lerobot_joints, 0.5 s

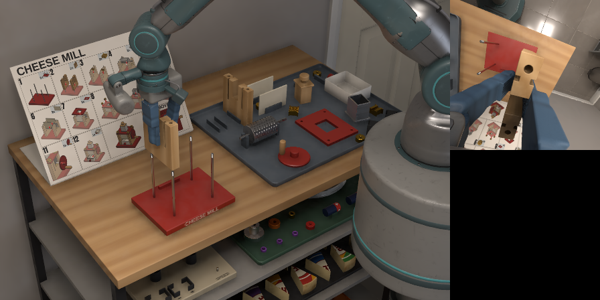R joints -48 42 93 1 45 43, 430 443 221, -1 0 -100, -7 100 0, 19. Torso joints 369. Base. Camera -759 1073 1165, 67 -46 -59, -56 -83 1
{"j1.pos": -47.8, "j2.pos": 42.1, "j3.pos": 93.2, "j4.pos": 0.7, "j5.pos": 44.7, "j6.pos": 43.3, "grip.pos": 22, "t1.pos": 368.6, "forward.pos": 0.0, "left.pos": 0.0, "turn_left.pos": 0.0}

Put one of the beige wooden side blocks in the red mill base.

{"j1.pos": -47.7, "j2.pos": 42.7, "j3.pos": 93.1, "j4.pos": 0.3, "j5.pos": 43.8, "j6.pos": 43.6, "grip.pos": 11, "t1.pos": 368.6, "forward.pos": 0.0, "left.pos": -0.2, "turn_left.pos": 0.0}
